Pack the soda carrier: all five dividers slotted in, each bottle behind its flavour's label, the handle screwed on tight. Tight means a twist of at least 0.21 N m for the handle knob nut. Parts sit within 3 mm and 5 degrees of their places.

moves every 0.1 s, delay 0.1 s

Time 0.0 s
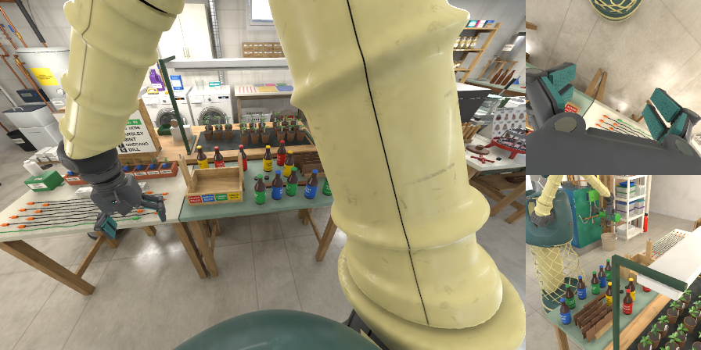C538 R412604326500600500410500456112e499467305

hold
B505500503
B516500509
B531500518
B544501525
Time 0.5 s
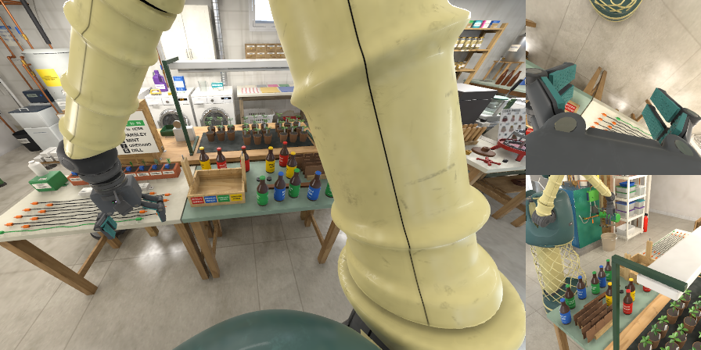C538 R412604327500600500410500456112e501467304

R497502503 B552501530
B554502531
R500499498 B552502530
B544501524
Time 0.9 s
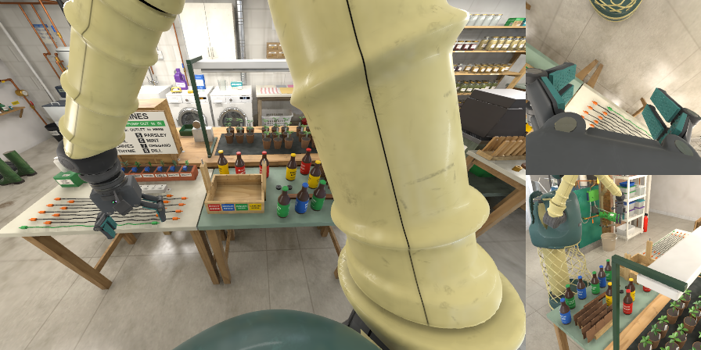C538 R412604326500600500410500456112e501467303

B532501516
R502499499 B516500509
hold
hold
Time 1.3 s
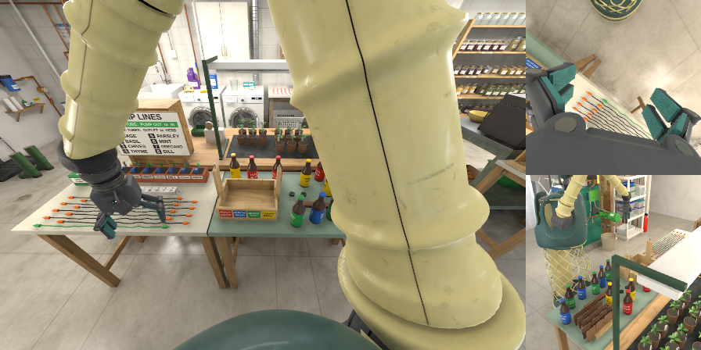C538 R412604326500600500410500456112e499467305

hold
hold
hold
hold
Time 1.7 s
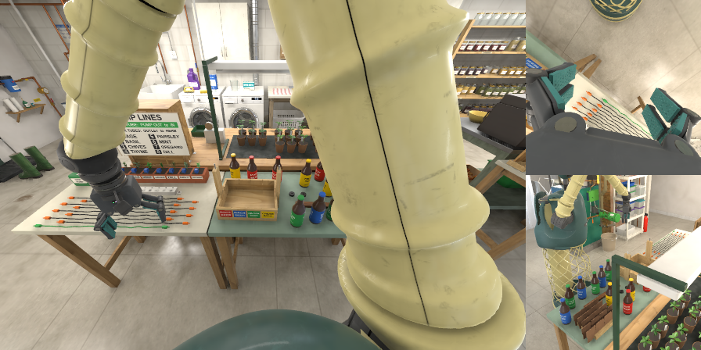C539 R412604326500600500410500456112e499467305

hold
R500500500
hold
R501500500
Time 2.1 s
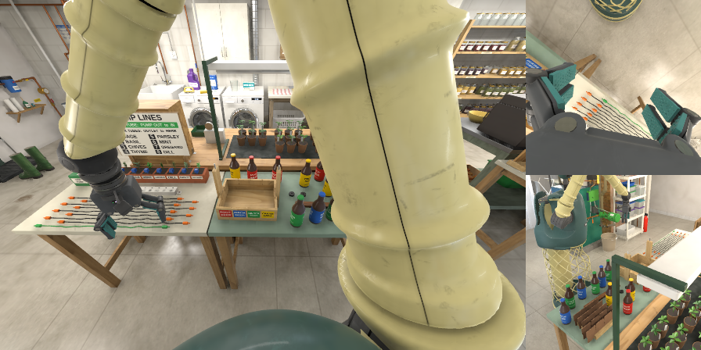C538 R412604326500600500410500456112e499467305

R509500504500502500500
R520502510500505500500
R533503517500508500500
R543504523500511500500
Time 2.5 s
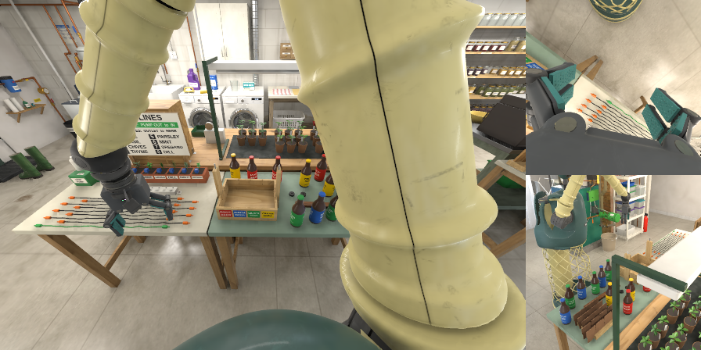C538 R420605331500600500407500462112e504465305

R548505525500512500500
R548505525500512500500e527494506
R547505526500512499500e527495506
R547505526500512499500e525495504
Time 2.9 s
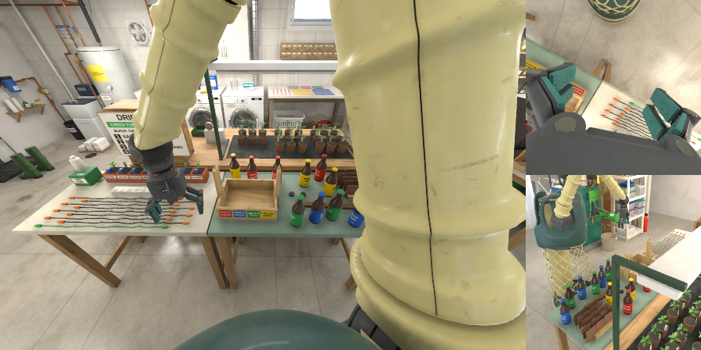C538 R440607342500600499402499479112e516462308

R548505526500512499500e524496503
R548504527501512499500e523496503
R547504527501512499500
R548505527501512499500
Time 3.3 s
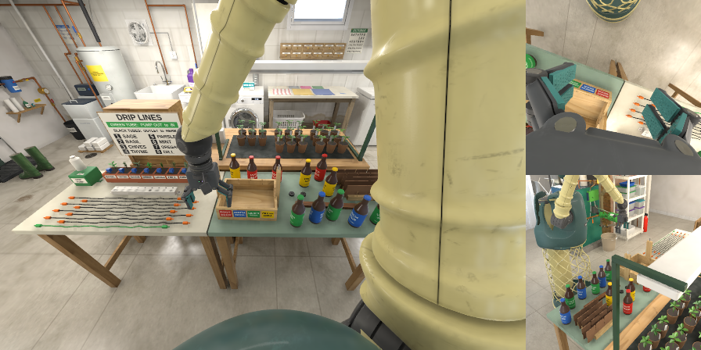C538 R461610353500600499400500497112e527461310

R547505527500512499500
R547505527500512499500
R548505527501512499500e522500506
R547504527501512499500e521501506
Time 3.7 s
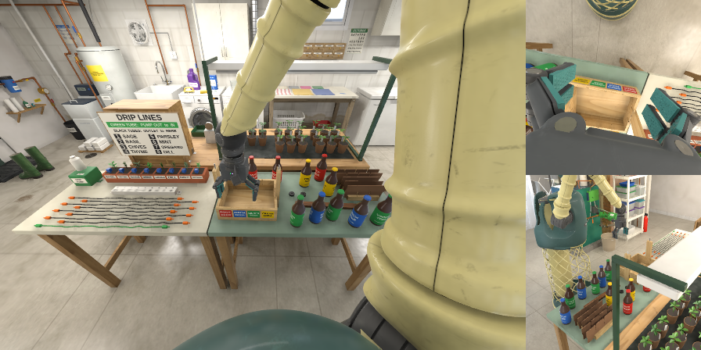C538 R484612366500600499402500518112e538461313

R548504528501512499500
R548504529501512499460
R546504529500512499460
R546504528500512499460e520505509
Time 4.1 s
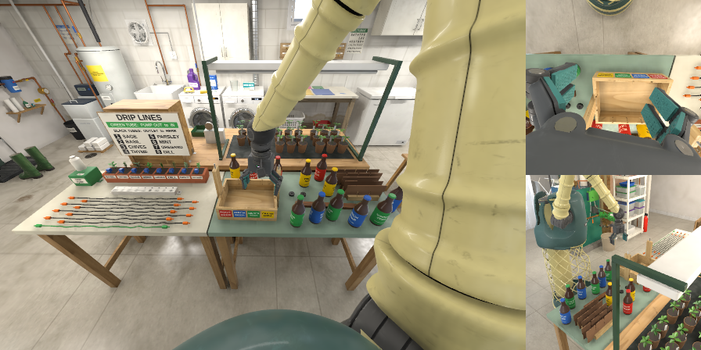C538 R503614377499600499406500533091e547462317

R547504528501512499460e520505509
R547504528501512499460
R546504528501512499466
R546505529501512499500
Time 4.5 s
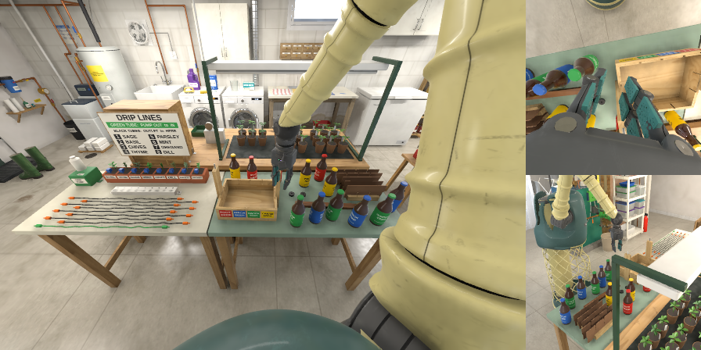C538 R525617391499600499414500552022e557465322

R547505530501512499500e518509512
R546505528500511499500e519510512
R531503519500508499500e510507508
R512501508
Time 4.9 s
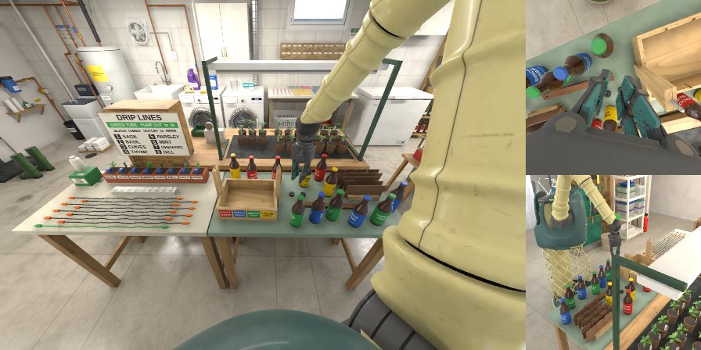C539 R540619400499600499422500563022e565469326

hold
hold
hold
R500500501
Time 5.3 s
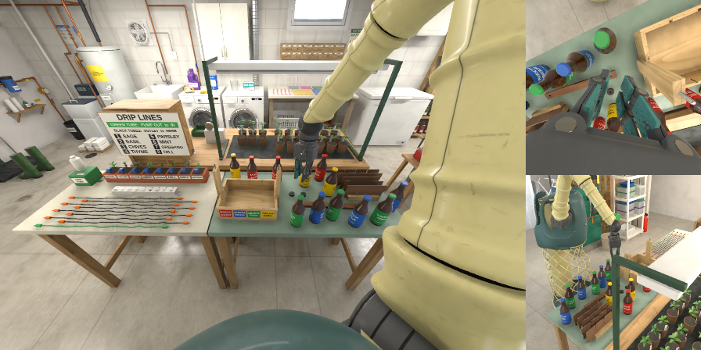C538 R541618400500600499422500563022e564469326

hold
R499499501
hold
hold
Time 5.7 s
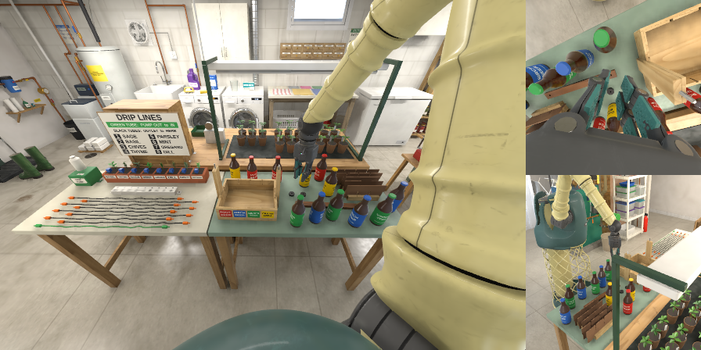C538 R541618401500600500422500563022e564469327

R519502512500505500500
R538504524500510500500
R547505529500512500500e521513513
R547505529500512500500e521513513
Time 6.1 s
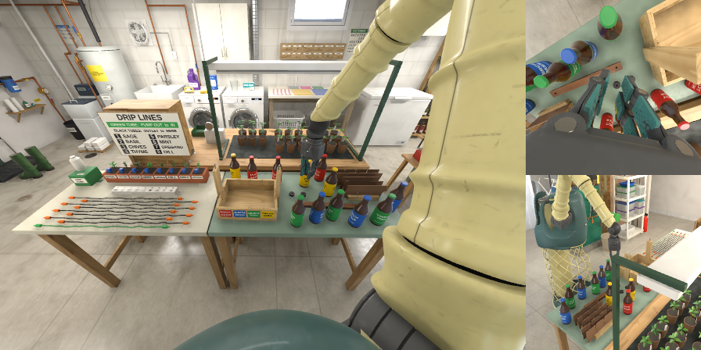C538 R554620409500600499430500572022e570472330

R546504528500512500500e518514513
R546503528501513499500e517514514
R546503529501513499500
R547504530500512499500
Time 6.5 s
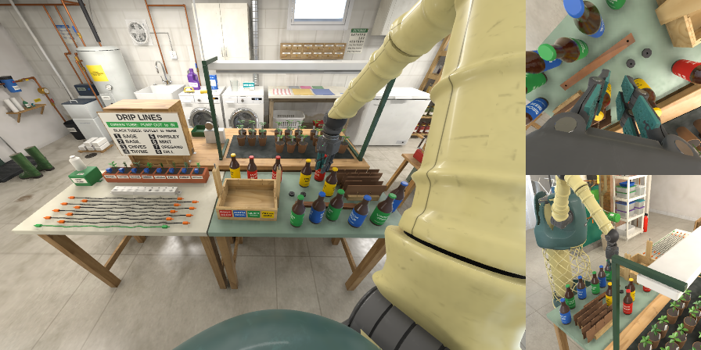C538 R574621422500600499445500584022e578479336

R546505529500512500500
R546505528501512500500
R546505528501512499500e516522516
R545506528501512499500e516523517
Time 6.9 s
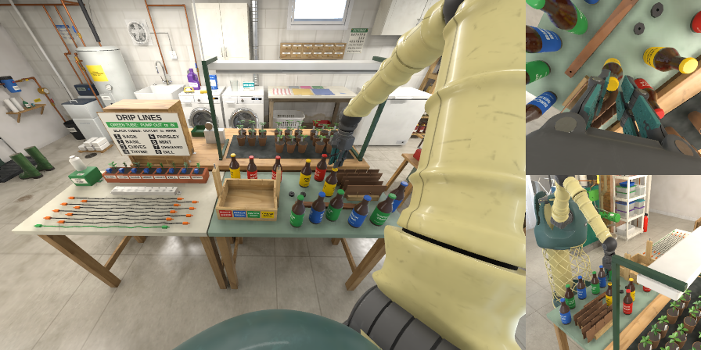C538 R594624434499600499461501592022e585488343

R545507530501512499500e515525519
R545508530500512499500e514527519
R545510528500512499500
R545512528501512500500
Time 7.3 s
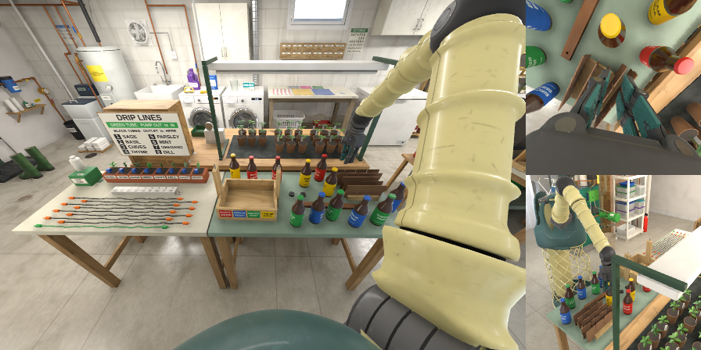C538 R614628447500600499478501598022e592500352

R543516527501512500500
R540520526501512499500
R532529521501511499500
R522535514501510499500
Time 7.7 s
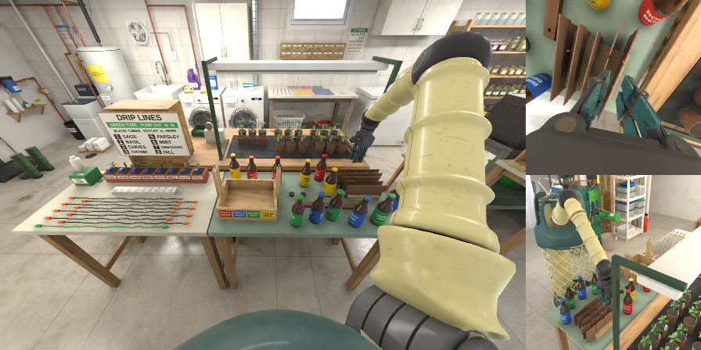C539 R631637458500600499496501600022e597517361

R511532507
R502522502e505516506
R497511498
R495503497
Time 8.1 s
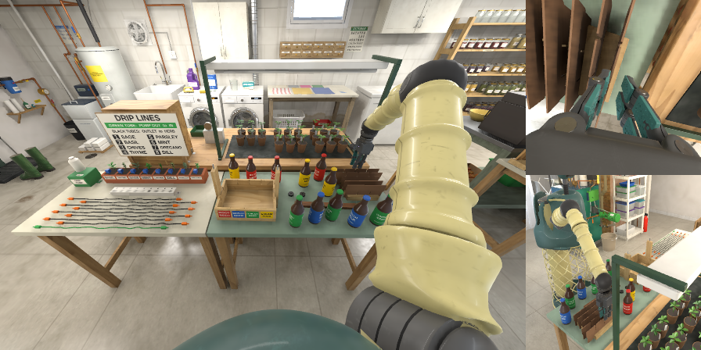C539 R633649459500600499501501600022e595525363

hold
R494496498
hold
hold
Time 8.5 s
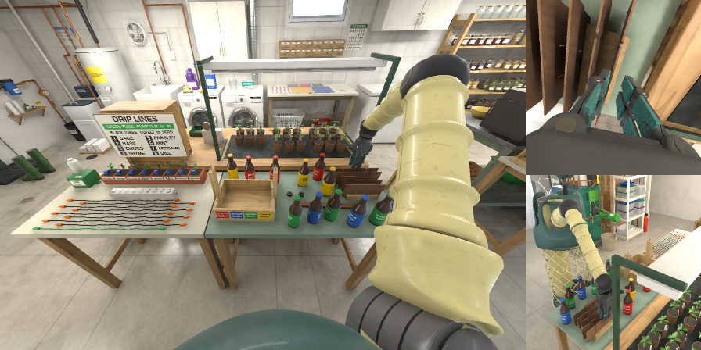C539 R629649458500600500501500600022e591522361

hold
hold
R497501498
R497501497
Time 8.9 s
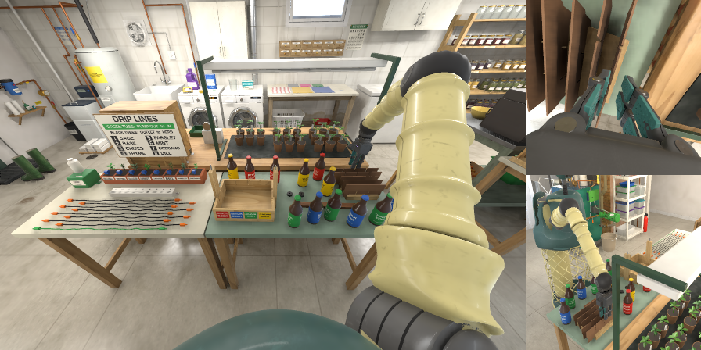C539 R629648458500600500501500600022e592521361

R497501497
hold
R500503500
hold
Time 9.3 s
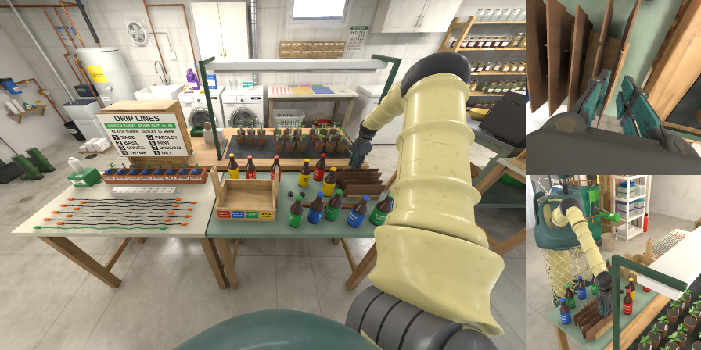C539 R631647458500600500501500600022e594522363

hold
R505500501
R509499500
R510502499
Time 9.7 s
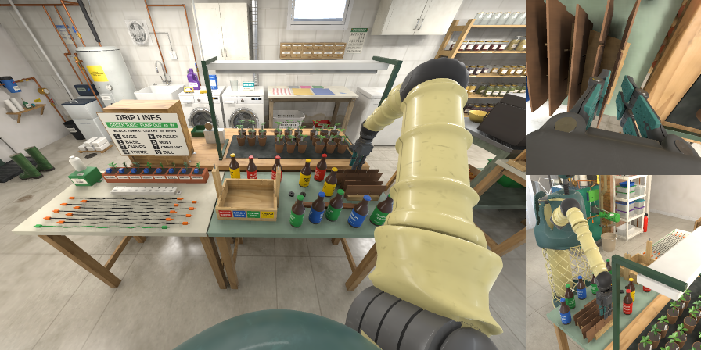C538 R635647459500600500501500600022e599524364

R509506499
hold
hold
hold
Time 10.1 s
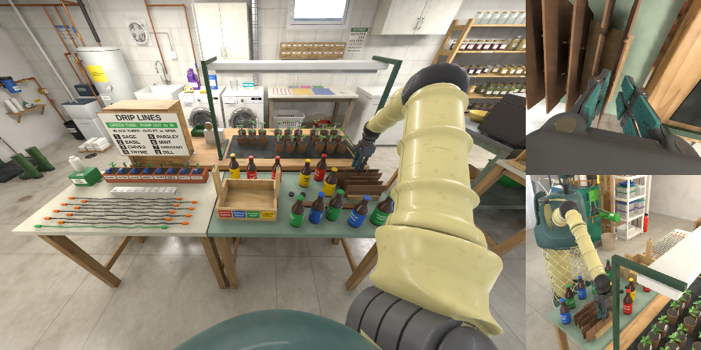C539 R636649459500600499501501600022e599526363

hold
R496496498
hold
R495495498
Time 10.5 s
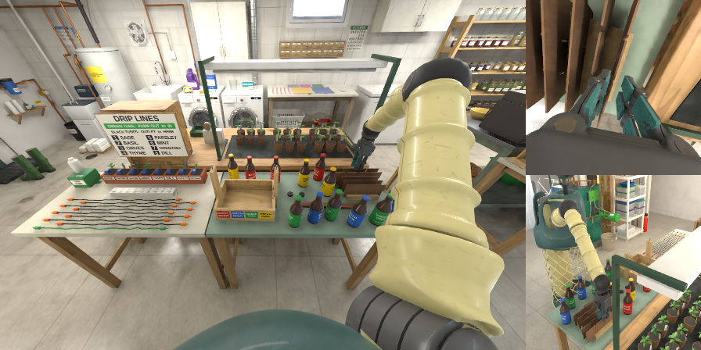C539 R633649457500600500501500600022e594523361

R495494497
R496495497500501500500
hold
R497499499500500500500
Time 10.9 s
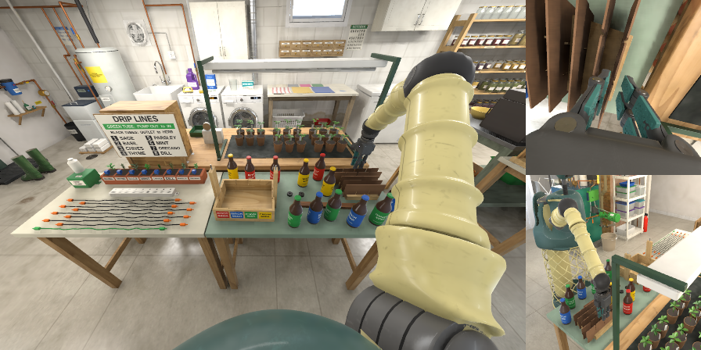C539 R632648457500600500501500600022e593521360

hold
hold
R499506500
R499513500
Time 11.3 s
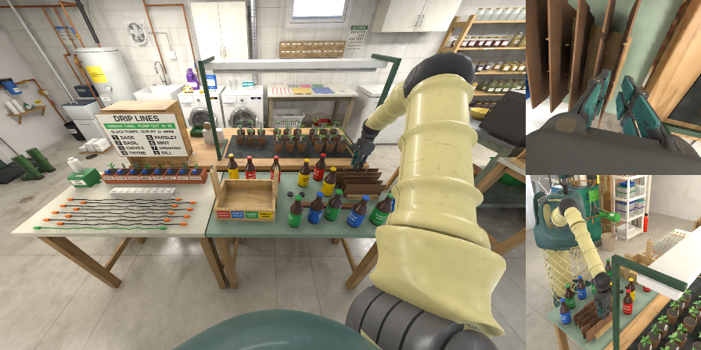C539 R633648458500600500501500600022e595522362

R500519499
R501521499
R502520500
R502516501
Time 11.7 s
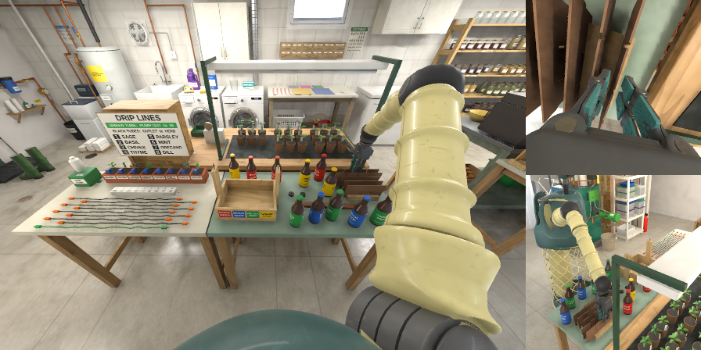C539 R635656459500600499501501600022e599528366

R502510501
R501504500
R500501499
R499500499500499500478
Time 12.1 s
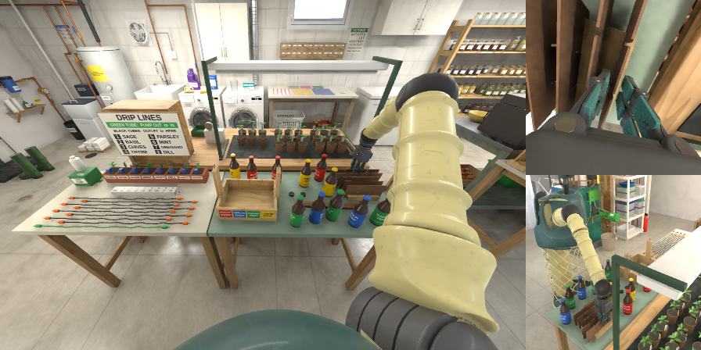C539 R636658459500600499501501600022e600531367

hold
hold
hold
hold
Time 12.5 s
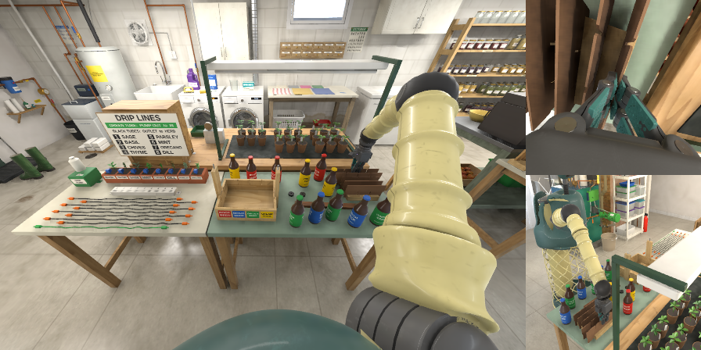C539 R635658458500600499500501600002e598531366

hold
hold
hold
R499498499
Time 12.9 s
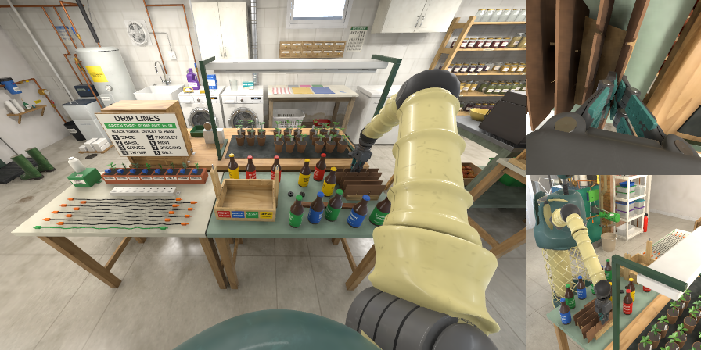C539 R633658458500600499500501600002e596529365

R500499499
hold
hold
hold
R498487499
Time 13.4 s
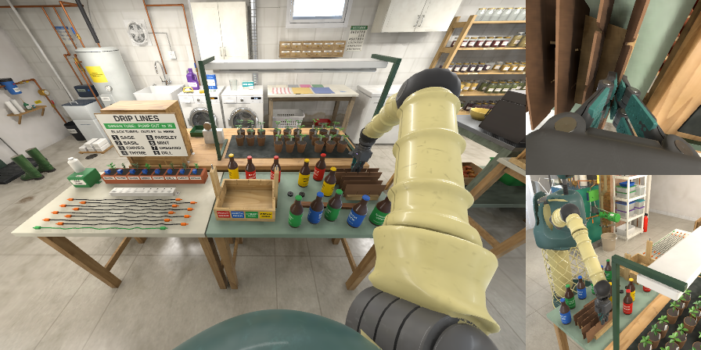C539 R633658457500600499500501600002e595529364

R497474499
R495459499
R491449497500500500500e504483489
R485445495
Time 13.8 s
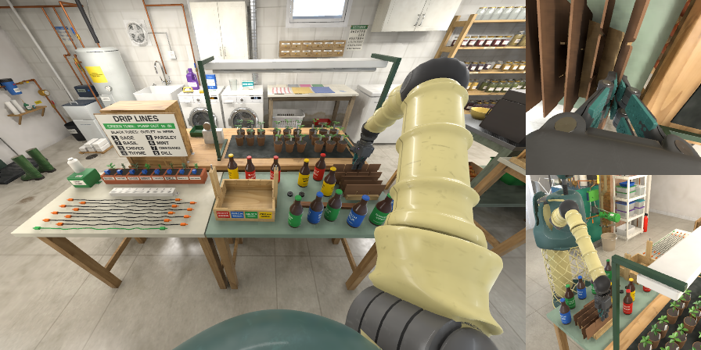C539 R631643457500600500501500600002e593518359

R478448493
R468452492500500500500
R460458491500500501500
R455466489
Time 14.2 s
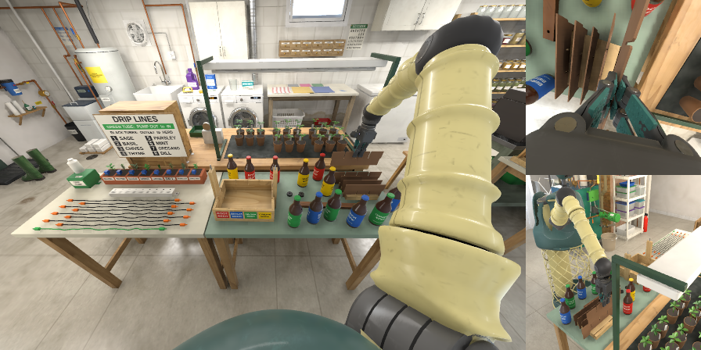C539 R621625454499600501501499600002e584501350

R451472488e489489495
R449479488499501501500
R450485488
R451490488
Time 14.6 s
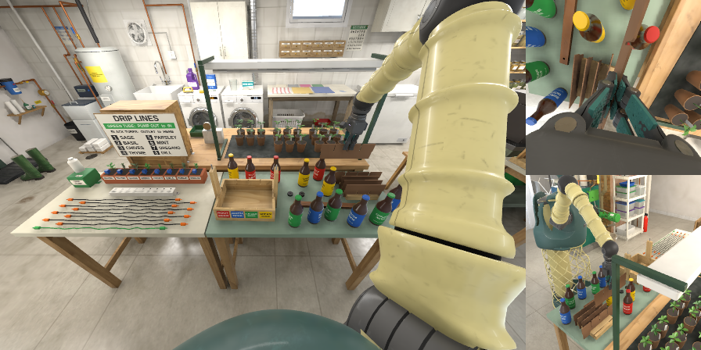C539 R600611449499600500502500600002e577490347

R452494489
R454498490499500502500e483490495
R454501490e481488494
R450501488
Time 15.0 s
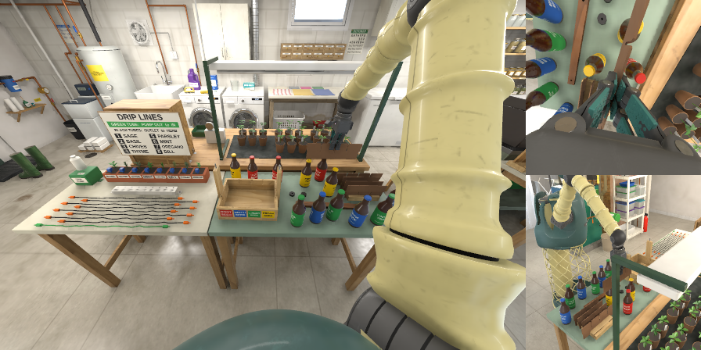C539 R581610445498600500502500600002e569485345

R444497485500500501500
R442497484
R442497485
R445499486500500501500e476494495
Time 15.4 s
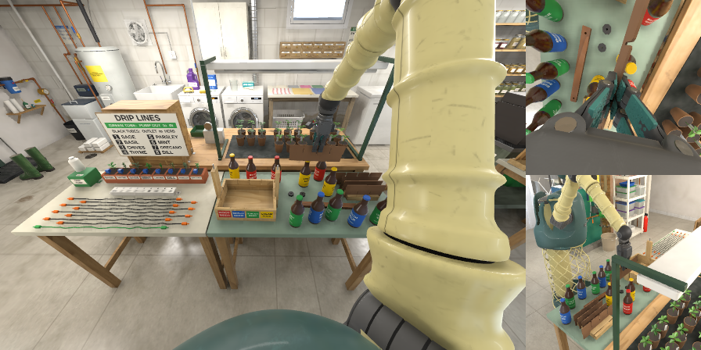C539 R560610440497600500502500600002e554480342

R448501488e478495495
R451503489e475495494
R449503488
R444501486500501501500
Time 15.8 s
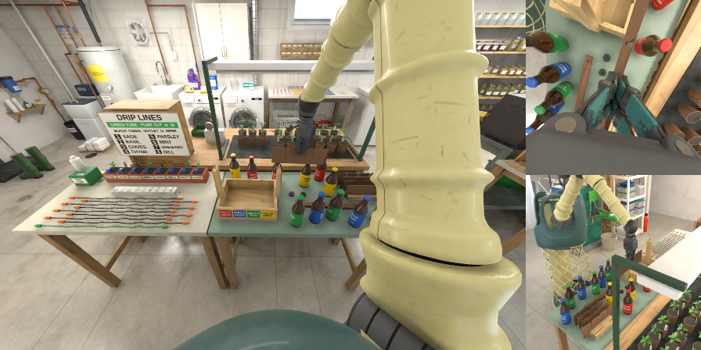C539 R537610434496600500502500600002e542477339

R444501485
R447503486500500501500
R449506488e474500496
R449510489500500502500
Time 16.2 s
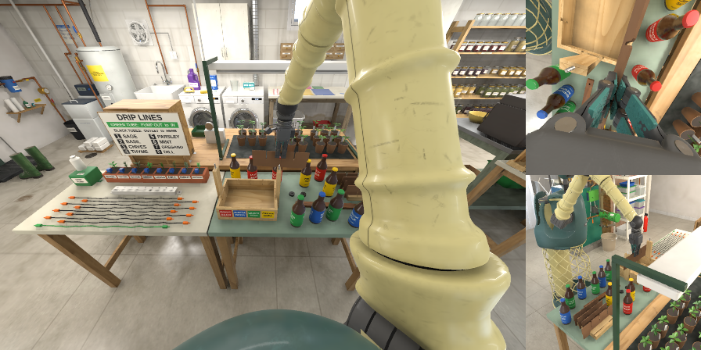C538 R511612428495600500503500600002e529477337

R448513488
R450517487
R452521489
R461531491500500501500
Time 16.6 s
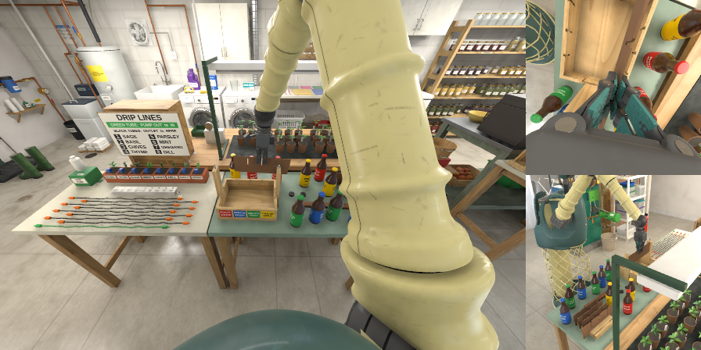C538 R492618424495600500503500600002e515480338

R471537493
R484533496
R494523499500501501500
R499513499
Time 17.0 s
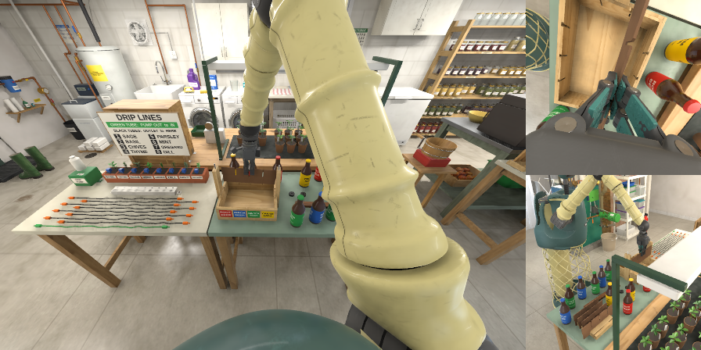C539 R482633421494600500503501600002e509487343

R501506499e505503505
R500502500
hold
hold
